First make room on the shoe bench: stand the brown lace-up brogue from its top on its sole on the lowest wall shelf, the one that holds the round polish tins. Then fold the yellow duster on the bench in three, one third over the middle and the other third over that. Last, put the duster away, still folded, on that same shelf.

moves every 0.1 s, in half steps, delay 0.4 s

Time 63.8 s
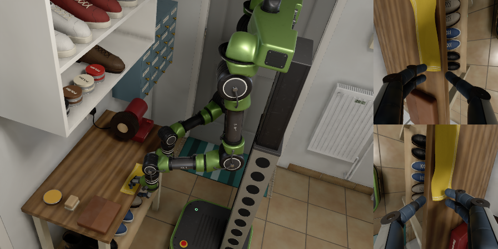C541 R489833549443582506418443508036t500473645i512526646m488525647e575751592 L476833508450582529571558460036t500527645i512475647m488474646e573752498

R506512499 L506514502
R518504495 L519506496
R533502490m500499500 L533504490
R545502486 L545502486
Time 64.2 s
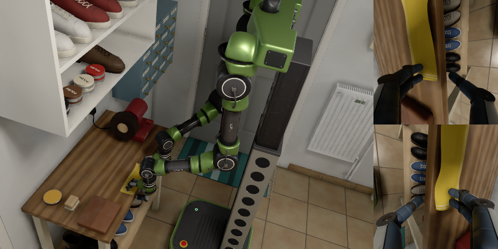C541 R486843549442582505419442508050t500466645i512532646m488533647e570750589 L473843511450582529571558460050t500534645i512467647m488468646e568753497

R550500485 L551502484i500504500m500503500
R541500489m500496499 L541502489i500505499m500504500
Ri500498500 Li500506499
L514502497m500505500
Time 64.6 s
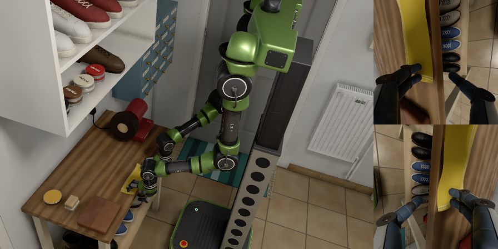C541 R487844549442582505419442508052t500466645i512534646m488535647e570750589 L475845510449581529571558460053t500534645i512464647m488465647e569753497

Ri500498501m500496500 Li500506500m500505500
Li500506500m500506500
Li500507500
Lm500506500
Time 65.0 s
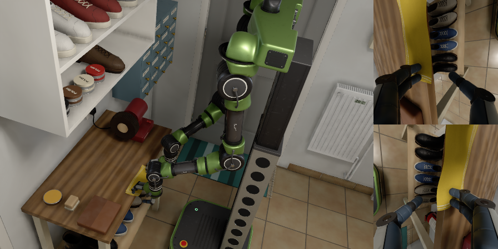C541 R494844547442581505419442508051t500466645i512534646m488534646e574751591 L481845509449581529570558460053t500534645i512464647m488465647e574752498

Rt500503500i500495500m500495500 Lt500497500i500503500m500503500
R500500500501502503500t500505500i500494500 L503502499500502500500t500495500i500501500m500501500
R497498501501502506500m500495500 L502500501502502504500i500500499
R497498501500500507500t500505500i500494499m500495500 L499498502504500505500t500495500m500501500
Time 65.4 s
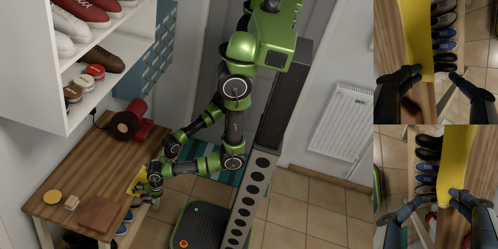C541 R494844547442581505419442508050t500466645i512533647m488533647e575751591 L481845508449581529570559460052t500534645i512466647m488466647e575752498

R496498502502500508500t500505500i500493499m500495500 L498496503504500508500t500495500i500501500
R496498502501500510500t500505500m500495500 L497496505504500508500t500495500i500500501
R494498501501500510500t500505500i500494500m500495500 L497496505504500508500t500495500
R494498501501500510500t500505500i500495500m500494500 L497496505506500509500t500495500
R496496499501500510500t500505500i500495500m500494500 L498496503506500509500t500495500
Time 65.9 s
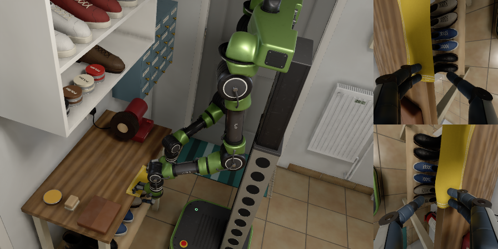C541 R493844547440580506420440508043t500470645i512530647m488531647e575751591 L481845508448580530569560460048t500529645i512465646m488465647e576752498

R497496501501500510500t500505500i500494500m500494500 L498496503505500511500t500495500i500500499
R497496501501500510500t500505500i500494500m500494500 L498496503505500511500t500495500
R497496501502500511500t500505500i500494500m500494500 L498494503505500511500t500495500
R497496501501500513500t500505500i500494499m500494499 L498494503506500509500t500495500
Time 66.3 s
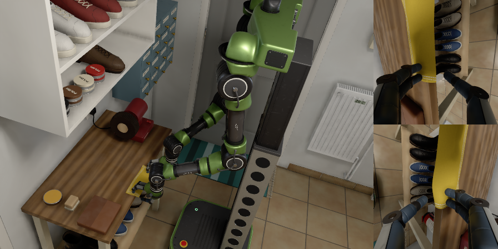C541 R492843547436577506424436508032t500476645i512525647m488526647e576751592 L480844509445577532567564462041t500523645i512465647m488466647e577751498

R497496501501500513500t500505500i500494499m500494499 L498494503506500509500t500495500
R496496502501500510500t500505500i500494499m500494499 L498494503506500509500t500495500
R494494501501500510500t500505500i500495500m500495500 L498494503505500511500t500495500
R496494499501500510500t500505500i500495500m500495500 L498494503505500511500t500495500
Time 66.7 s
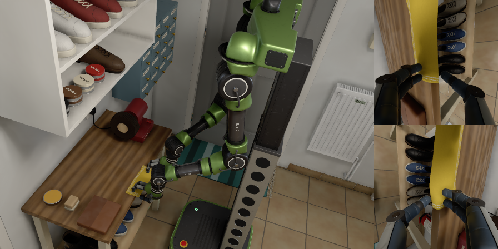C541 R491843547432573507427432507021t500482645i512520647m488521647e577752592 L479844510441573534563568464035t500518645i512465646m488466647e578751498

R498496499501500510500t500505500i500495500m500495500 L498496503505500511500t500495500
R500498500501500510500t500505500i500495500m500495500 L499498502504500508500t500495500
Rt500506500i500494500m500494500 L502498501503500507500t500495500
R502500501501500506500t500507499i500494499m500493499 L502498501t500495500
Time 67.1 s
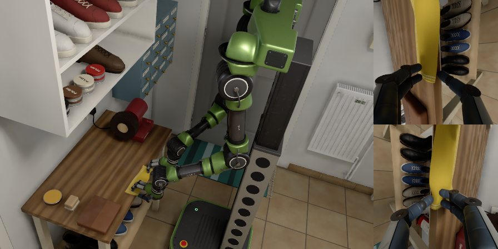C541 R491842547428569507431428507011t500487645i512515646m488516646e578752593 L479843510438569536560572466030t500513645i512465646m488466647e579751499

Rt500502499i500493499m500492499 Lt500495500
Ri500492498m500496498 Lt500491495i500508499m500509498
Rt500509496i500493497m500492497 Lt500482489i500518497m500519496
Rt500520490i500486493m500485493 Lt500484490i500516497
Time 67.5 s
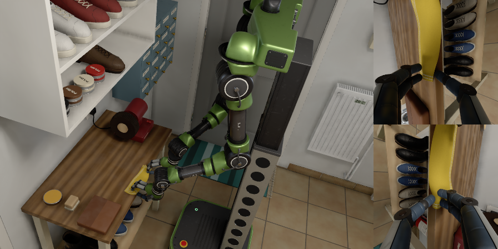C541 R490842547424565507435424507004t500491647i512511648m488513648e579752593 L478842510434565538556576468024t500506646i512465646m488466647e580751499

R502500501t500529483i500478489m500477489 Lt500491496i500508499m500510498
Rt500530481i500476487m500474487 Li500504499m500505499
Li500505500
Rt500526483 Li500506499m500506499
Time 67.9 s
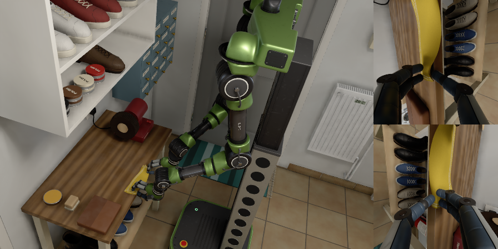C541 R490842547424564508436423506003t500491647i512509648m488511648e580752593 L478842510434564538556577468010t500498642i512471645m488472646e581750499

L500500500
Rt500521486
Rm500478488 Lm500507498
Li500506499
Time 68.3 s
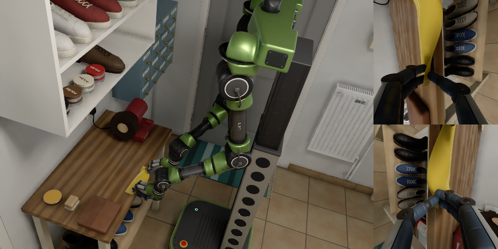C541 R490841546423564508437423506000t500498643i512507646m488511648e580752593 L478842511434564538555577468000t500493640i512475645m488477645e581750499

Ri500480489
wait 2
Rt500492501
Rt500483503 Li500506498
Rt500483503
Rt500481503
Rt500480503
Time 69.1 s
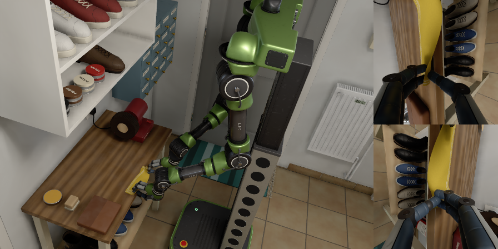C541 R490841546423564508437423506000t500501642i512506646m488508647e580752593 L478842510434564538555577468000t500493641i512476646m488478646e580751499

Rt500480501
Rt500480499
Rt500487499 L502498501
hold
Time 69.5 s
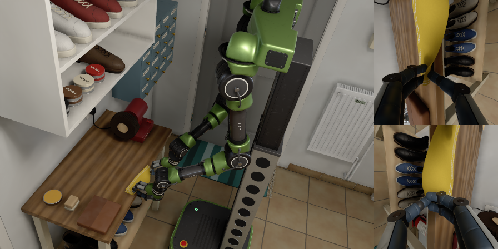C541 R490842547424564508436423506000t500480645i512489637m488490637e580752593 L478842510434564538555577468000t500493641i512476646m488478646e580751499

hold
Rt500499500
hold
hold
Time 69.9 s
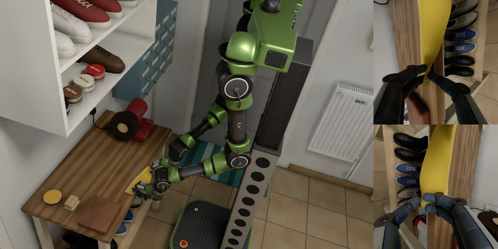C541 R490842547424564508436423506009t500460646i512486635m488486635e580752593 L478842510434564538556577468000t500493641i512476646m488478646e580751499

L502500501
R504496501499500504500
R511488498501500513500
R515482495502500518500
R519478493502500523500
R519480493501500520500
R512488496500498514500
R508494498
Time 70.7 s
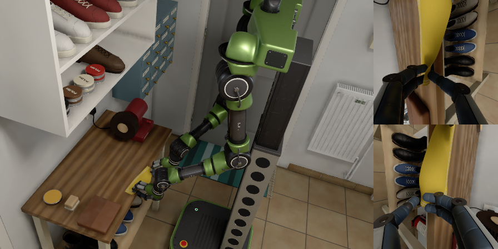C541 R490841547422563508438422506011t500458645i512486635m488486635e580752594 L478842511434564538555577468000t500493641i512476646m488478646e580751499

R503498499
hold
hold
R506514499502500508500t500510500i500538511m500539511
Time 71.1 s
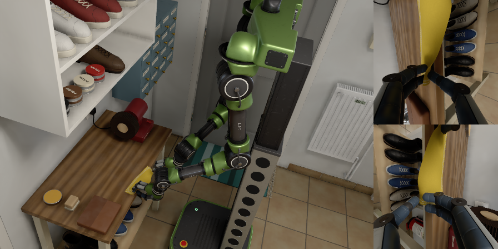C541 R493838546416553508447415506011t500458645i512486635m488486635e584753596 L478842511434564538555577468000t500493641i512476646m488478646e580751499

R508530496503500514500t500501500i500547512m500547512
R505542496502500518500t500493500i500551510m500550510
R496542499501500517500m500531503
R482530505i500521500m500520500
R473518511m500511499
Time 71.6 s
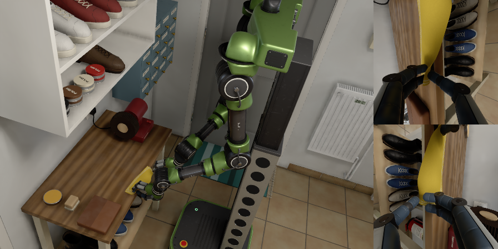C541 R493838546415552508448415505014t500460646i512491637m488491637e584753596 L478842511434564538555577468000t500493641i512476646m488478646e580751499

R465506513
R467500514
R475498510
hold
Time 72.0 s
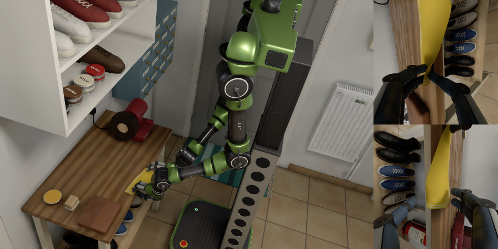C541 R492844545411544509456410504069t500454646i512540648m488540647e581752592 L478842511434564538555577468000t500493641i512476646m488478646e580751499

hold
hold
hold
R503494499t500504500i500496500m500496500
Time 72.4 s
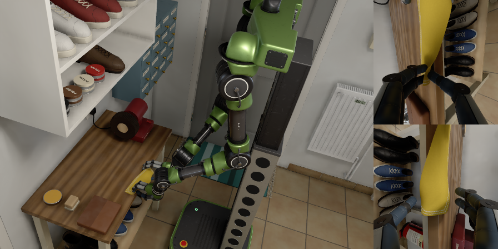C541 R487845547410544508457410505076t500453646i512546647m488546647e578752590 L478842511434564538556577468000t500493641i512476646m488478646e580751499

R503492499501500498500t500505500m500495500
R504490501i500496500m500495500
R504488501499500497500t500505500i500495500m500495500
R504488501t500505500i500495500m500495500
R504488501499500497500t500505500i500495500m500495500
